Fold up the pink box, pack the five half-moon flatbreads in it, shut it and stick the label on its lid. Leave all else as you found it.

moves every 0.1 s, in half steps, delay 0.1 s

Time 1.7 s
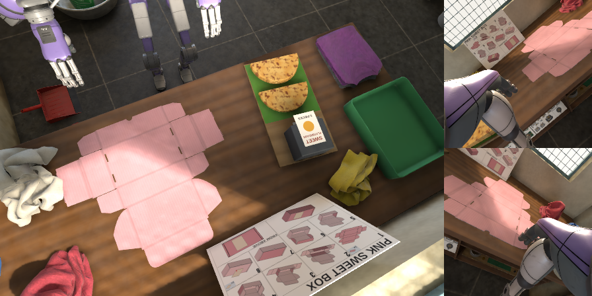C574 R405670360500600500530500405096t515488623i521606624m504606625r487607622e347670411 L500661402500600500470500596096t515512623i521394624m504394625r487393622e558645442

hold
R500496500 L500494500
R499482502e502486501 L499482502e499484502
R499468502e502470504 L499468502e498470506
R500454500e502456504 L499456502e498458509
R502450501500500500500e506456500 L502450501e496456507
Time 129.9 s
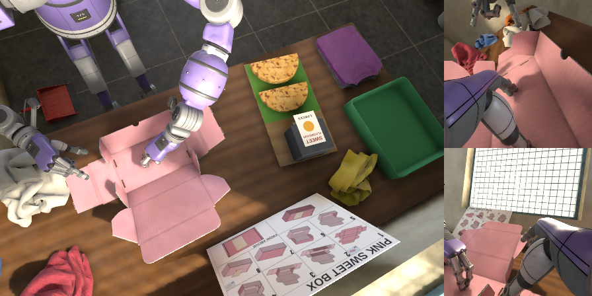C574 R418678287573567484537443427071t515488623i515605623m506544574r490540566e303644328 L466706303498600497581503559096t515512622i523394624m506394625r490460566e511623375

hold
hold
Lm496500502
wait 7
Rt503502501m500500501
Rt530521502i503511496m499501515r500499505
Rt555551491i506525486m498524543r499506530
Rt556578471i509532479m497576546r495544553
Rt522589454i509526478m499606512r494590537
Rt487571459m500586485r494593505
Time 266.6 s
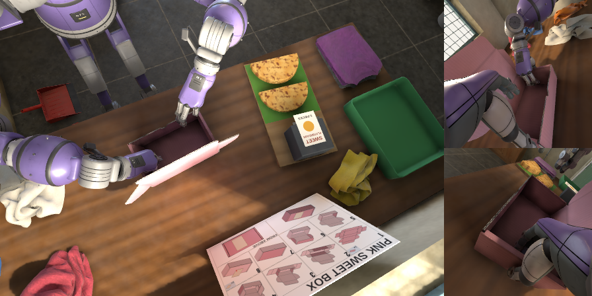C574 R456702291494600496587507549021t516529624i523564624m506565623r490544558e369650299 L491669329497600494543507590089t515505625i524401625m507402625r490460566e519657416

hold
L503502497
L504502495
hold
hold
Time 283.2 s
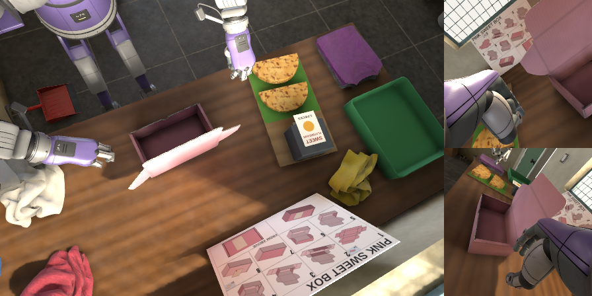C574 R429666288508600500600492495040t515519624i523574625m506574625r490540566e328634304 L523662353500600500457500590000t521456580i517452625m506456574r490460566e521625450

R457478464512532489500
R456478462513532490500
R453478462513534490500
R452478464513534490500
R453476465513532490500
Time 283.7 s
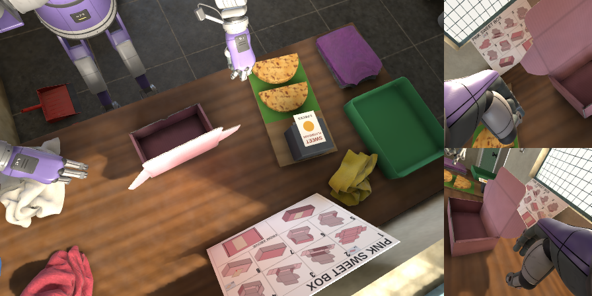C574 R417660279520598508592484463040t515519624i523574625m506574625r490540566e317632312 L523662353500600500457500590000t521456580i517452625m506456574r490460566e521625450

R453478465512532492500
R456480468511532491500
R473488479508520494500
hold
hold
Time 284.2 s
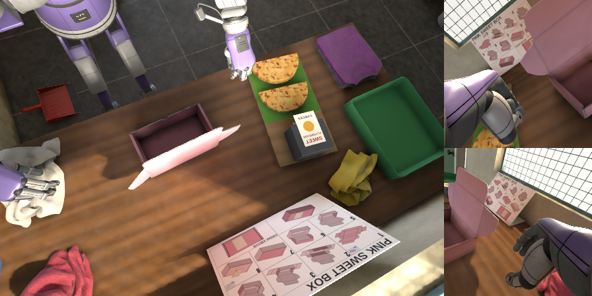C574 R407655272529595511579483441040t515519624i523574625m506574625r490540566e311630316 L523662353500600500457500590000t521456580i517452625m506456574r490460566e521625450

hold
R500500500
Lt499501510i498487503m500499505r500500501
Lt496514532i498459503m499490522r499498515
Lt496541541i501434492m497456540r497475542
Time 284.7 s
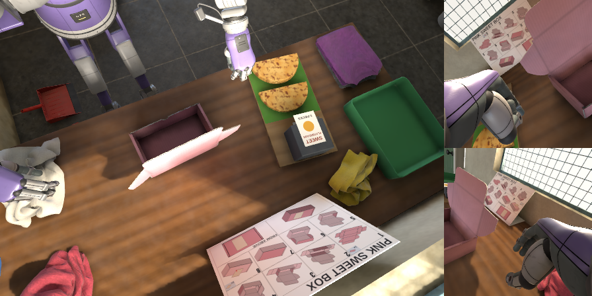C574 R407655272529595511579483441040t515519624i523574625m506574625r490540566e311630316 L523662353500600500457500590000t520457592i516438628m506455581r490460570e521625450

Lt496570522i502433480m498423530r496438546
Lt497568497i503454478m499424510r497413521
Lt497542487i504481487r500432498
Lt499517488i503494495
Lm500495498r501490494
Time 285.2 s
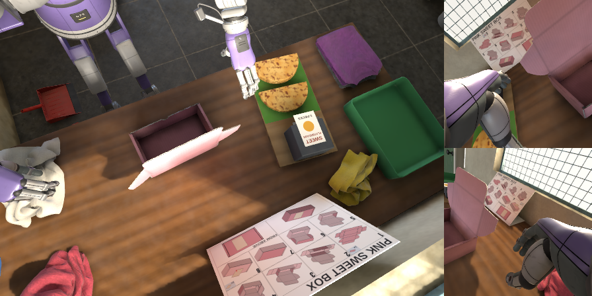C574 R407655272529595511579483441040t515519624i523574625m506574625r490540566e311630316 L523662353500600500457500590096t514533610i520371608m504371609r487372607e521625450

Lt501504496i501499499
hold
B498504500
B494512499
B491520498
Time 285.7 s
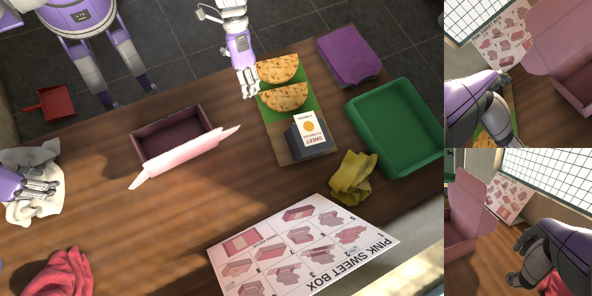C574 R408656273529595511579483441040t515519624i523574625m506574625r490540566e312630318 L524662354500600500457500590096t515536606i521370607m504369608r487369604e522625451

B488526497
B486530497
B485531497
B486530497
L500500500 B487527497
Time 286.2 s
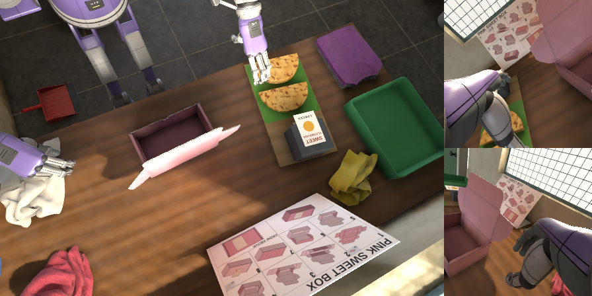C574 R417655288529595511578483440040t515519624i523574625m506574625r490540566e321630333 L534662368500600500458500591096t515537606i521370607m504369608r487369604e532625464

B490522497
B493515498
hold
hold
hold
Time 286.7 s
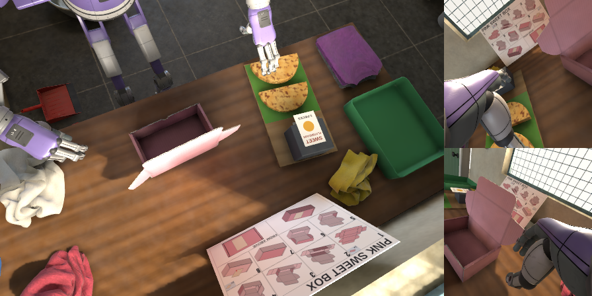C574 R421655294529595510578483440040t515519624i523574625m506574625r490540566e325630340 L538662373500600500458500591096t515537606i521370607m504369608r487369604e537625470

hold
hold
hold
hold
L528518511500504500500t500498501i500502502m500502502r500501502
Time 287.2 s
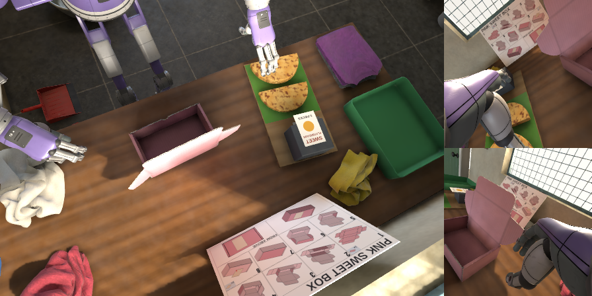C574 R420655293529595511578483440040t515519624i523574625m506574625r490540566e325630340 L538662373500600500458500591096t515537606i521370607m504369608r487369604e537625469

L557536523500508500500t500493506i500507506m500508506r500507506
L572542530500508500500t500488509i500512510m500513510r500512510
L569540530500508500500t500489509i500512510m500513510r500513510
L567542529500508500500t500492506i500513509m500512509r500512509
L567544529498508499500t500495503i500507504m500505503
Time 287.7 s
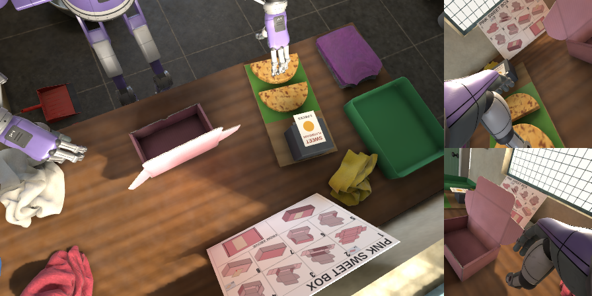C574 R420655293529595511578483440040t515519624i523574625m506574625r490540566e325630340 L555673380499600501466499594096t515524616i521384618m504384620r487383616e534625476

L568544532498508499500t500496502i500508504m500506503r500506503
L565540532500506500500t500496502m500504502r500504502
L540524518501504498500t500495503i500503502
L513508503t500498501i500502501
Lt500488503i500509503m500506501
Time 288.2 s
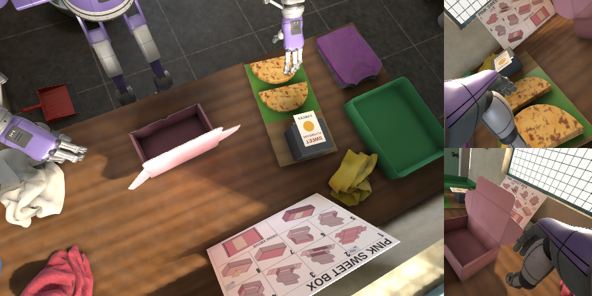C574 R420655294529595511578483440040t515519624i523574625m506574625r490540566e325630340 L568681386500600500471500596096t515517620i521391622m504390623r487390620e534625477

Lt500498501i500501500m500501500
Lt500490503i500504502m500503501
Lt500504500i500495499m500497500
Lt500503499i500497499
L498500499
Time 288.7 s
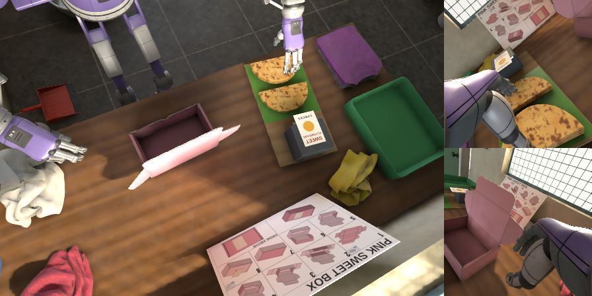C574 R420655293529595511578483440040t515519624i523574625m506574625r490540566e325630340 L567681386500600501470500596096t515513622i521393623m504391624r487390620e534625477

hold
hold
hold
L507526504
L515552507
L516560509499498502500
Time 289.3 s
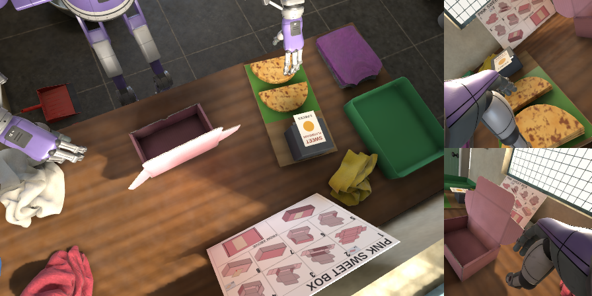C574 R420655294529595511578483440040t515519624i523574625m506574625r490540566e325630340 L568684386500600501470499596096t515515621i521392623m504391624r487390620e534626477

L516560509
L510554506
L503550503
L500528500
L500510500
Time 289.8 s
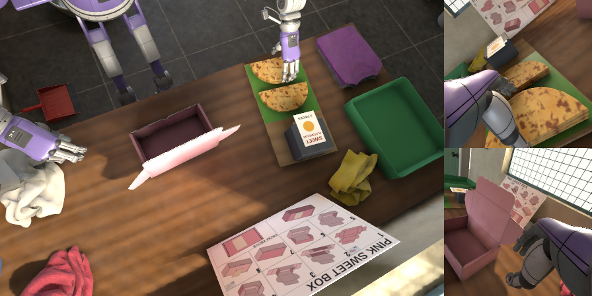C574 R420655293529595511578483440040t515519624i523574625m506574625r490540566e325630340 L571699387499600500470500595096t515515621i521392623m504391624r487390620e535628474

hold
Lt500499501i500502501m500503501r500503502
Lt500493503i500508503m500509501r500509502
Lt500489503i500511503m500512501r500513501
Lt500489503i500503501m500511501r500512500
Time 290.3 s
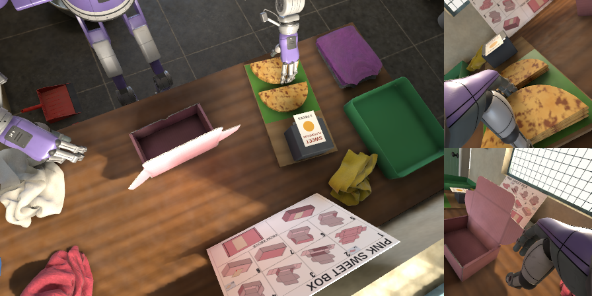C574 R420655293529595511578483440040t515519624i523574625m506574625r490540566e325630340 L571699387500600500470500595096t515510623i521398625m504398625r487398622e535628474

Lt500498501i500499500m500501501r500504500
Lt500498500i500505501m500501500r500501500
Lt500491502i500510502m500503500r500502500
Lt500485502i499512502m500505500
Li499509502r500503500
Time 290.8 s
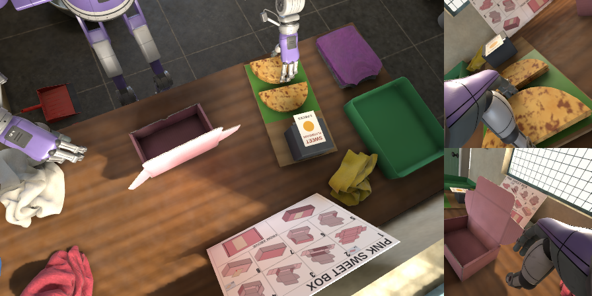C574 R420655293529595511578483440040t515519624i523574625m506574625r490540566e325630340 L571699387500600500470500595093t515509624i521400625m504400625r487403621e535628474

Lt500480504i499513501m500509500
Lr500503500
Li500513501
Lt500480504m500507500r501503501
L500494500
L500458497
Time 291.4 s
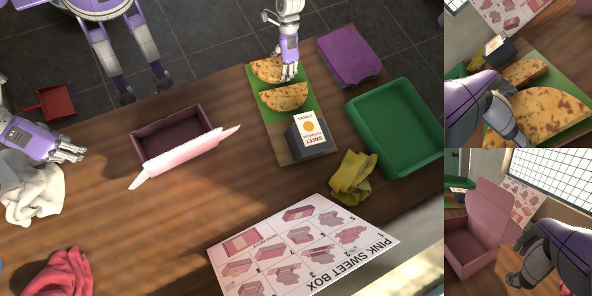C574 R420655293529595511578483440040t515519624i523574625m506574625r490540566e325630340 L571699387500600501470499595093t515510624i521402625m504402625r488405622e535628474

L497420492i499511501r500501500
L479408479500498500500
L459420465
L439448451500496500500
L425478441500494500500
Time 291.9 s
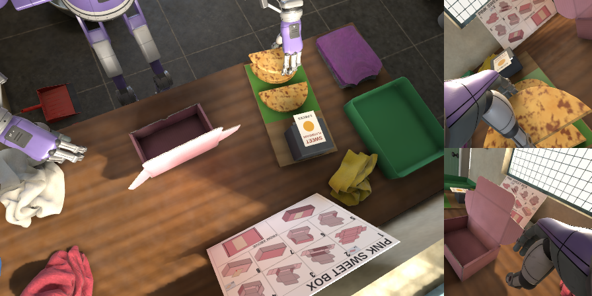C574 R420655294529595511578483440040t515519624i523574625m506574625r490540566e325630340 L563679380500600500468500595093t515510624i521402625m504402625r487404622e535626474

L420492437
L417496434500496500500
L417498437500496500500e520508443
L416500436500496500500e518506436
L417500434500496500500t499480504r500502500e517508425
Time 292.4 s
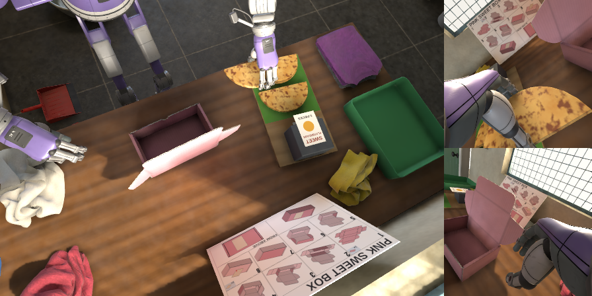C574 R420655294529595511578483440040t515519624i523574625m506574625r490540566e325630340 L540678363501600500464500593093t515510624i521402625m504402625r487404622e540629460

L415504433499496502500
L417498431499496502500
L415498433500496500500
L417500437500496500500
L417502437500496500500e488506397
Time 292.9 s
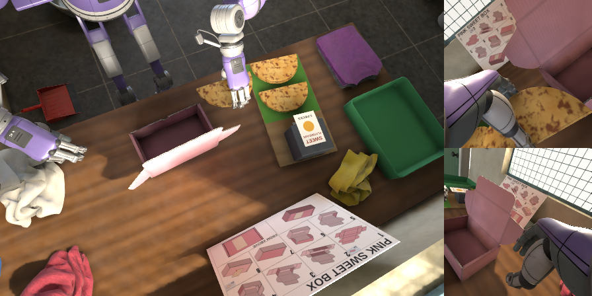C574 R420655293529595511578483440040t515519624i523574625m506574625r490540566e325630340 L517678344500600500460500592093t515510624i521402625m504402625r487405622e541633435

L417502437500494500500
L416502436
L417502437500496500500
L419498438500494500500
L416498438e450500405
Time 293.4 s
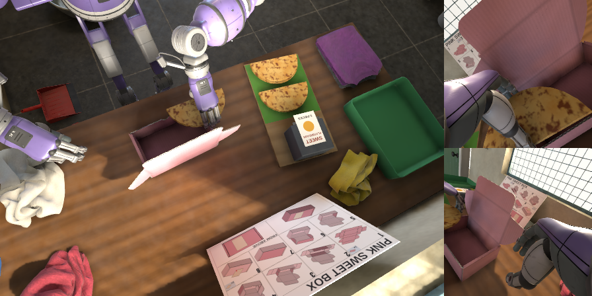C574 R420655293529595511578483440040t515519624i523574625m506574625r490540566e325630340 L495679327500600501455499589093t515510624i521402625m504402625r487405622e533635407

L417504437498496499500e446500412
L432524441498496499500e444508423
L446540449
L471530467
L491510489
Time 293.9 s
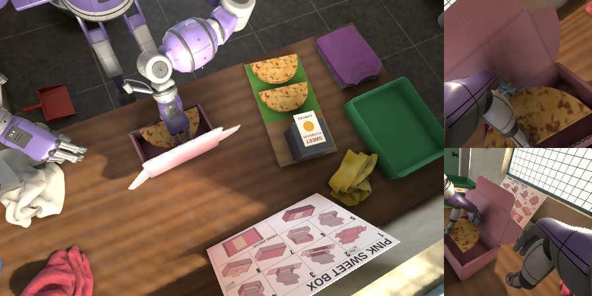C574 R420655293529595511578483440040t515519624i523574625m506574625r490540566e325630340 L478685313500600501453499588093t515510624i521402625m504402625r487405622e520638389

hold
L502498501499498502500
hold
L500500500500500500500
L502506501
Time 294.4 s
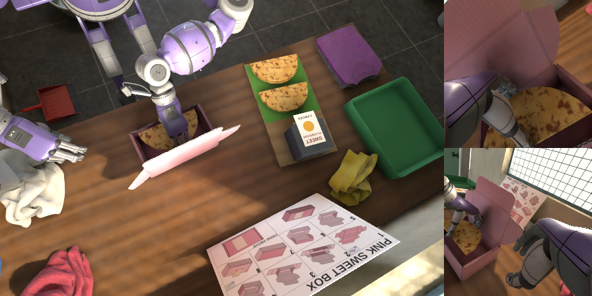C574 R420655293529595511578483440040t515519624i523574625m506574625r490540566e325630340 L478685313500600500452500588093t515510624i521402625m504402625r487405622e520638389

L502532501
L501562498t498480504i500511502m501506501
L501580496
L501580496e490536502
L501562498
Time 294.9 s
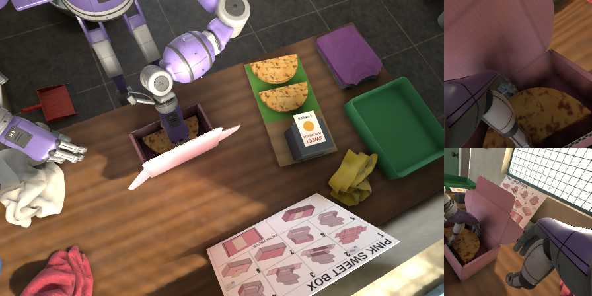C574 R420655293529595511578483440040t515519624i523574625m506574625r490540566e325630340 L479701312500600500453500588093t513509624i521402625m504402625r487404622e518646390

L502540501t500485503i500509501m500505500
L502522501t500495501i500503500m500502500r500501500
Lt500501500i500499500m500499500r500499500
Li500498500m500498500r500498500
L502496501t500501499i500497500m500497500r500497500
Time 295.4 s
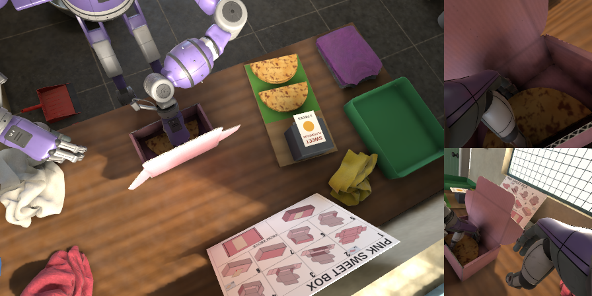C574 R420655294529595511578483440040t515519624i523574625m506574625r490540566e325630340 L479706312500600500452501588096t513512623i522401625m504402625r487403622e518649391

L500466503m500496500r500497500
L497428503
L499410504t501500500i500497500m500497500r500495500e511450493
L500410506t501498501i499500500r500494500
L508410515i499499500m500498500
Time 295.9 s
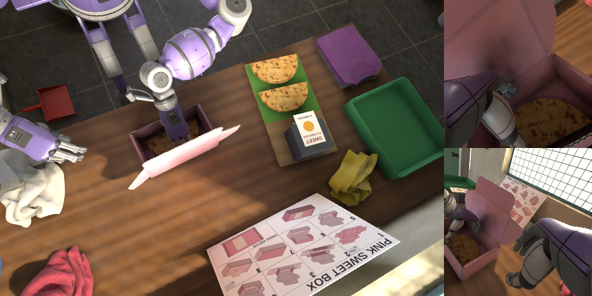C574 R420655294529595511578483440040t515519624i523574625m506574625r490540566e325630340 L479688314500600500452500588096t514512623i522397625m504397625r487397622e520640390

L521414528t501497501m500501500r501500500
L549444544t501500500i500497499m500499500r501499500
L571476556t501500500i500499500r501500500e552480568
L581492562t500502500i500498500m500498500r500498500
L584496564t500500501i500501500m500501500r500501500
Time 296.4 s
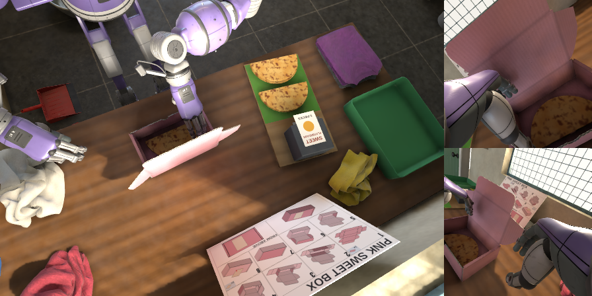C574 R420655294529595511578483440040t515519624i523574625m506574625r490540566e325630340 L493675326500600500452500588096t515511623i521395624m504396625r488395622e532633405

L586500566t500501500i500499500m500498500r500499500
L586500563i500498499m500499500
L584504562501504498500m500498500r500498500e528490600
L581510562502506501500t500502500i500496499m500498500r500498500e521488602
L581510562502506501500
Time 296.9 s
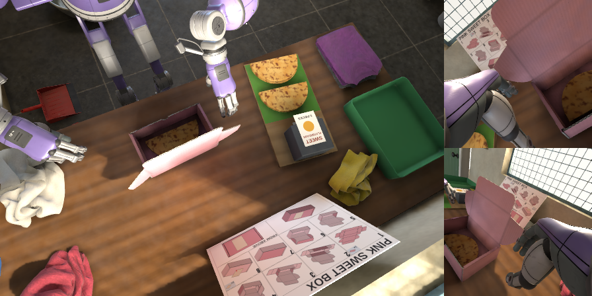C574 R420655293529595511578483440040t515519624i523574625m506574625r490540566e325630340 L516676343500600500455500589096t515512623i521398625m504394625r488393622e541632432

L580512563500506500500
L583512563500506500500
L586514563500506500500t500501499i500499499m500499499r500499499
L583512563500506500500
L580514563500506500500i500498499
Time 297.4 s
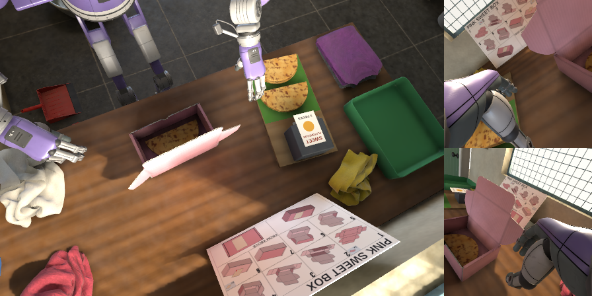C574 R420655294529595511578483440040t515519624i523574625m506574625r490540566e325630340 L539679361500600500460500592096t515513622i521394624m504392625r488392621e540630458

L582514565500506500500t500501500
L583516566500506500500t500501500m500499500r500499500
L582512565500508500500
L585510567501508498500t500501499m500499499r500499499
L583510566501506498500
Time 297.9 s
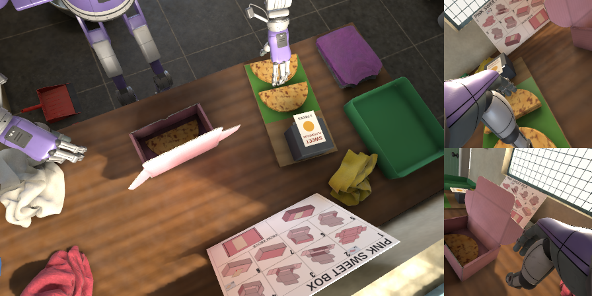C574 R420655294529595511578483440040t515519624i523574625m506574625r490540566e325630340 L561683378500600500467500594096t515514622i521392623m504391624r488391620e535627473

L577512561500506500500i500499500
L545506536
L514502512
hold
L500500500
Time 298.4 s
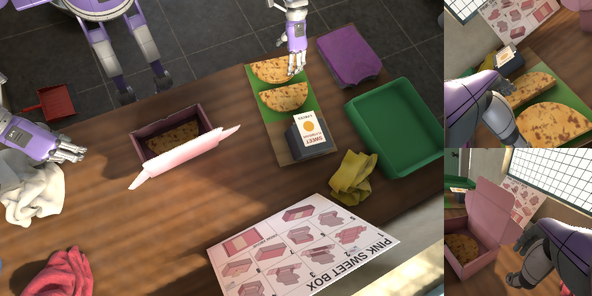C574 R420655293529595511578483440040t515519624i523574625m506574625r490540566e325630340 L572684387500600500469500595096t515515621i521391623m504391623r488390620e534626476

hold
L500504500
L497522503
L496542505500502500500
L496552507500504500500
L496554507
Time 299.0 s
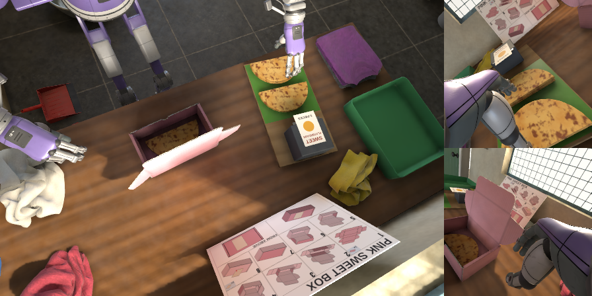C574 R420655294529595511578483440040t515519624i523574625m506574625r490540566e325630340 L571690388500600500470500595096t515515621i521391623m504391623r488390620e534627476

L496554505
L499546502
L499530502
hold
hold
